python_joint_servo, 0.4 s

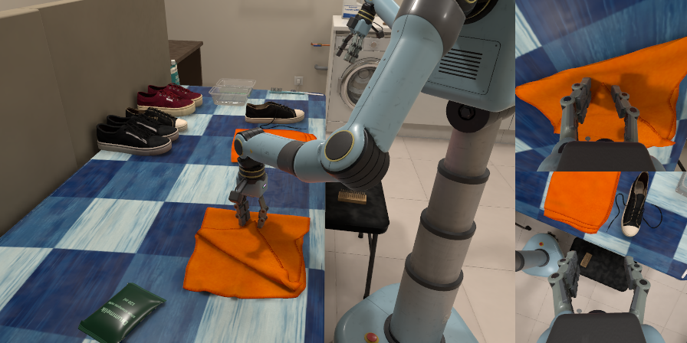R joints 47 5 74 29 -108 -61, 620 -190 1049, 18 39 -90, 94 -35 3, 75. L joints -15 42 95 42 -78 -60, 287 470 764, -1 -1 -100, -89 -45 1, 35. Torso joints 533. Camera -406 967 1391, 70 -52 -49, -59 -81 1
right.servo_j([0.820, 0.086, 1.298, 0.503, -1.894, -1.067])
right.gripper.move(0.075)
left.servo_j([-0.266, 0.735, 1.662, 0.730, -1.365, -1.039])
left.gripper.move(0.035)
torso.move(0.533)

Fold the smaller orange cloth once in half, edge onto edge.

left.servo_j([-0.269, 0.737, 1.662, 0.731, -1.362, -1.037])
left.gripper.move(0.025)
